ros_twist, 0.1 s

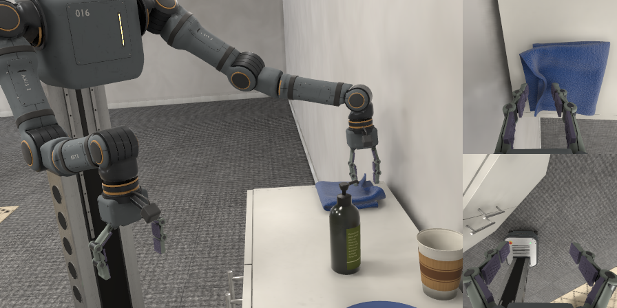R 532 -215 115, 0 0 -100, 0 -100 0, 106. L 548 521 60, 8 2 -100, -71 -70 -7, 45. Camera 1273 -592 565, -72 62 -30, 67 74 -8

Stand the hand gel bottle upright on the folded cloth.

right_twist: {linear: {x: 0.000, y: 0.000, z: 0.000}, angular: {x: 0.00, y: 0.00, z: 0.00}}
right_gripper: {position: 0.106}
left_twist: {linear: {x: 0.034, y: -0.079, z: 0.133}, angular: {x: 0.00, y: 0.00, z: 0.00}}
left_gripper: {position: 0.071}
